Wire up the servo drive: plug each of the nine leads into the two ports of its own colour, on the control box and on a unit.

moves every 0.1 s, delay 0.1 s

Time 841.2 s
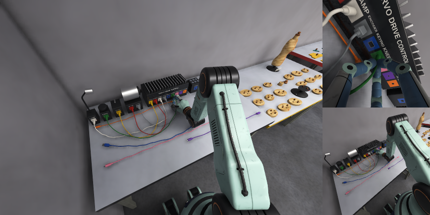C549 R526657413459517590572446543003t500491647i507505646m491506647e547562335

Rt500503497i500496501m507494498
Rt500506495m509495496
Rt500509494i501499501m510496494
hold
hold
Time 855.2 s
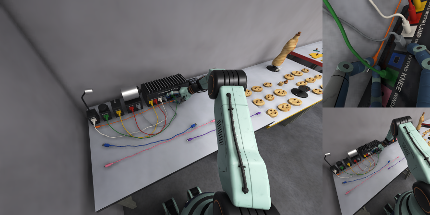C549 R523662416433572517464448578048t500487646i563536647m491505647e556566336

R504500501
R506501501
R508500500t500499501
R509500500
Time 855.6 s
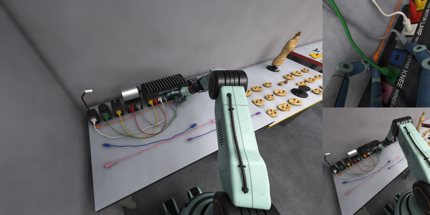C549 R525662416433572517464448578048t500487646i563536647m491505647e557566336

R509500500
R509500500
R508500500
R505500500
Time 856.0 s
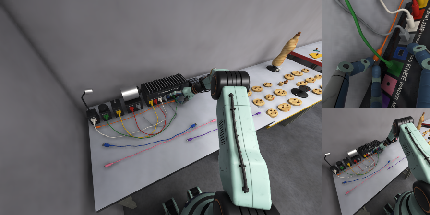C549 R529662416433572517464448578049t500486647i563536647m491505647e559567336

hold
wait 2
Rt500498499i499500500m498501500
hold
hold
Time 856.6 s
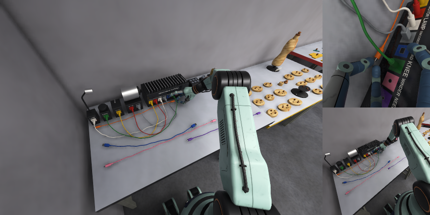C549 R531662416433572517464448578049t500486647i563536647m491505647e560567336

Rt500498500i499499500m498501500
Rt500497500
Rt500497500
Rt500497500i499499500
Rt500497501
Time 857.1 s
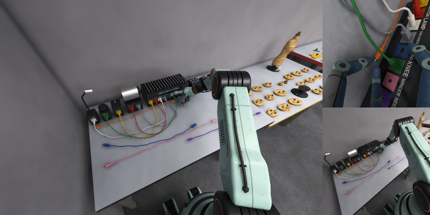C549 R531662416433572517464448578052t500481646i561535647m488507647e560567336

hold
Rt500499500i499500500
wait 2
R497499500500501502500i499499500
R494498500499501504500
R492499501498502506500
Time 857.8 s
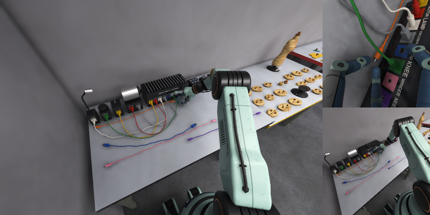C549 R530662416432571517465448578053t500479646i560535647m488507647e560567336

R492500501497502507500i499499500
R492501500497502507500
R493501499498502506500
R493502498i499500500
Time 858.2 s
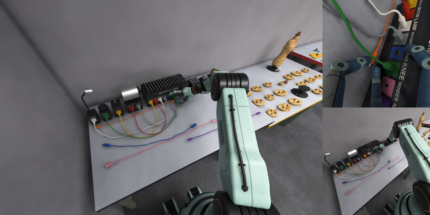C549 R526662416426565517472448581052t500479646i559534647m488507647e560570337

R493502498
R495501499
R497501499i499499500
R499501500
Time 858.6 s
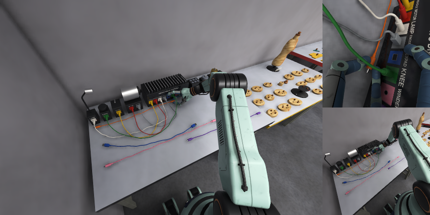C549 R524662416424563517474448581052t500479646i558533647m488507647e559570337

hold
hold
Rt500502501i499500500
hold
hold
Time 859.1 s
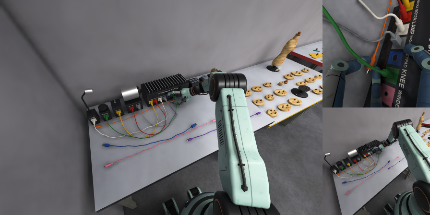C549 R523663416424563517474448581051t500480647i557533647m488507647e559570337

Rt500502501
Rt500502501
Rt500503500
Rt500504499
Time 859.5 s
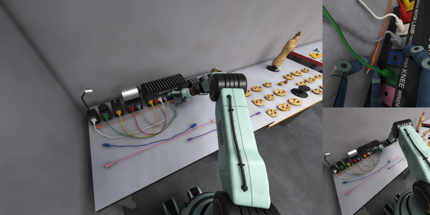C549 R523663416424563517474448581049t500482648i557533647m488507647e559570337

Rt500505499
Rt500504499
Rt500503499
Rt500503499
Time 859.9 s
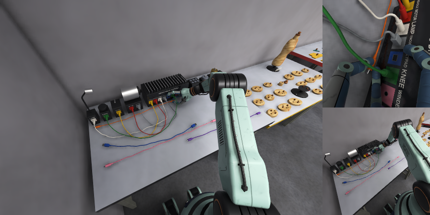C549 R523663416424563517474448581046t500487647i557533647m488507647e559570337

Rt500504498
Rm499500500
hold
Rt500500501
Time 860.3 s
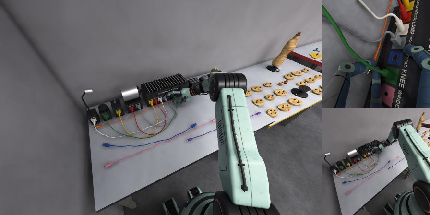C549 R523663416424563517474448581044t500490646i557533647m488507647e559570337

Rt500498502
R500501500t500496502
R500502500t500496502
Rt500497501
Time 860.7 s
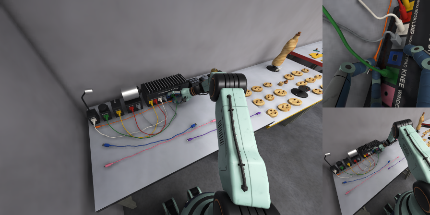C549 R523663416424563517474448581045t500489647i557533647m488507647e559570337

Rt500498499m500499499
R501501500t500499499
R503501500t500501499
R506500500t500503499m500498500
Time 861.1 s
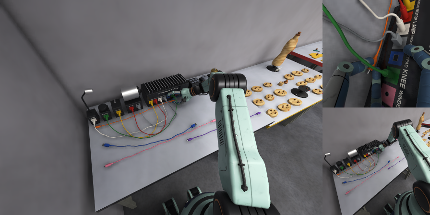C549 R524663415424563517474448581046t500486647i557533647m488507646e559571337

R508500500t500504499m500497500
R509500500
R509500500t500503500
R509500500m501498500
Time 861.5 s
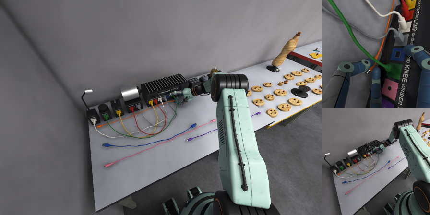C549 R527663415424563517474448581045t500488646i557533647m488507647e561571337

R508500500
R507499501t500501500m502499500
R505500501
R502500500
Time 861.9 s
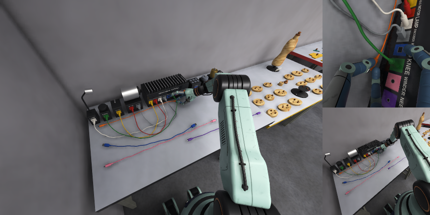C549 R530663415424563517474448581045t500489647i557533647m487507647e562571337

Rt500498500m500501500
Rt500499499m498501500
Rt500499499
Rt500499499
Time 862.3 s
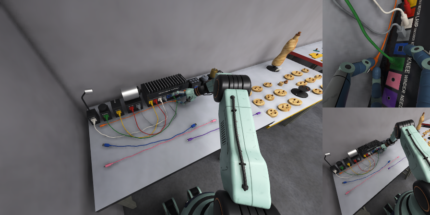C549 R531663415424563517474448581045t500489647i557533647m488508647e563571337

Rt500499500m499499499
Rt500500501m501498499
hold
hold
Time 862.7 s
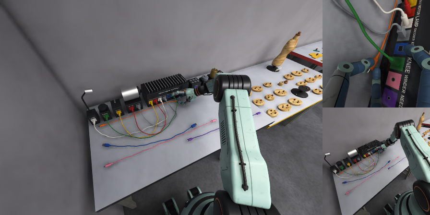C549 R531663415424563517474448581046t500488646i557533647m487508647e563571337

Rt500501500m502499500
hold
Rt500501499m502498500
R502500500
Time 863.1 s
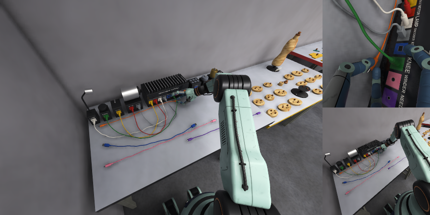C549 R531663415424563517474448581045t500488647i557533647m488507647e563571337

R503500501m501497499
R505500501m500498499
R507501501
R510501501
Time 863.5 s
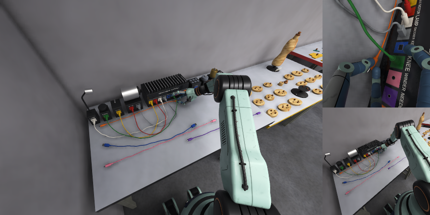C549 R532663416424563517474448581045t500488646i557533647m489506647e563572337

R512500500
R514500500
R515501500
R515501500
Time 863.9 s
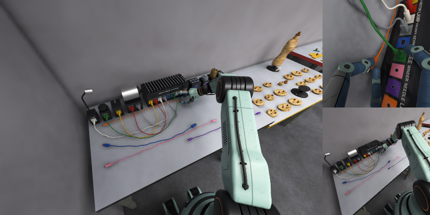C549 R537663416424563517474448581045t500488646i557533647m488507647e566573337

R514500500
R514500499
R515501498
R514501498
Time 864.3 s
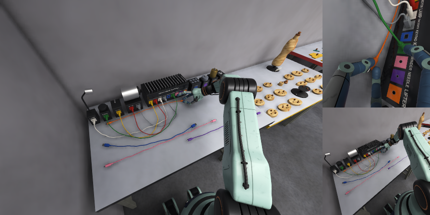C549 R544663416424563517474448581045t500488646i557533647m489507647e570575336

R511500499
R509500499
R508501498
R506500498
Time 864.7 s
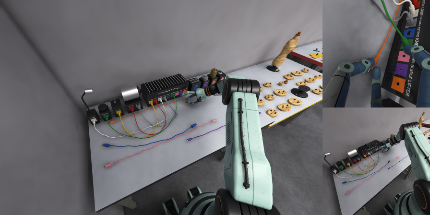C549 R549663415424563517474448581045t500488646i557533647m489507647e572575336

R503500499
hold
hold
R500499500t500500501m499500500
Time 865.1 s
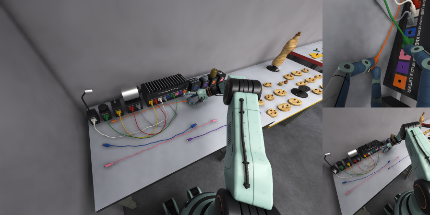C549 R550663415424563517474448581045t500488646i557533647m489507647e573575336

R501497500
R501495500t500500501
R501493501
R501491500t500500499
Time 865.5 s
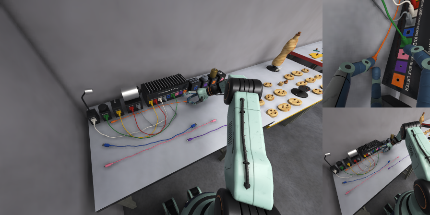C549 R551661415424563517474448581045t500488647i557533647m488507647e573574335

R501490500t500500499
R501491499
R501495498
R501498499
